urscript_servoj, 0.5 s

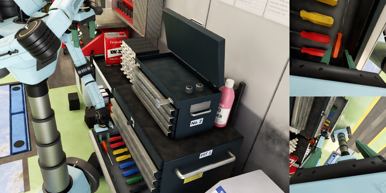R joints 112 8 -67 99 -63 110 -79, 291 21 1439, 0 0 -100, 0 -100 0, 110. L joints 2 23 -46 64 -154 45 -14, 247 217 682, 5 -9 -99, -70 -71 3, 36. Torso joints 505. Camera 847 -816 1825, -26 79 -56, 93 35 6
servoj([1.9513, 0.1350, -1.1769, 1.7294, -1.0994, 1.9165, -1.3863]) # right
rq_move(0) # right
servoj([0.0369, 0.3939, -0.8026, 1.1112, -2.6902, 0.7916, -0.2386]) # left
rq_move(171) # left
set_torso([0.505])

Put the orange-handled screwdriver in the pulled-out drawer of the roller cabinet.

servoj([1.9499, 0.1341, -1.1786, 1.7274, -1.1016, 1.9164, -1.3885]) # right
servoj([0.0042, 0.6111, -0.9430, 1.6480, -2.8610, 1.0650, 0.1360]) # left
rq_move(94) # left
